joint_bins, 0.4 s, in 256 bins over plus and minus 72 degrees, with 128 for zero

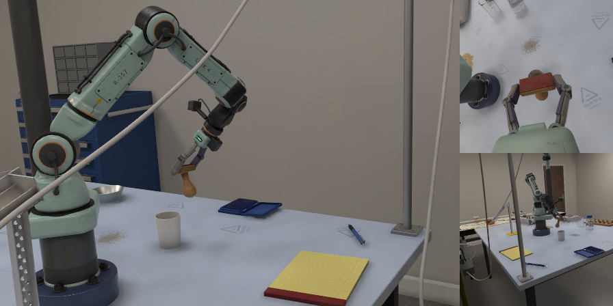R joints 2 39 26 102 -36 63 94, 251 210 939, -56 33 -76, 63 77 -13, 61. Camera 141 -987 1211, 18 96 -20, 98 -19 -6

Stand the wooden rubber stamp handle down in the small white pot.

132 140 126 135 121 121 116 142
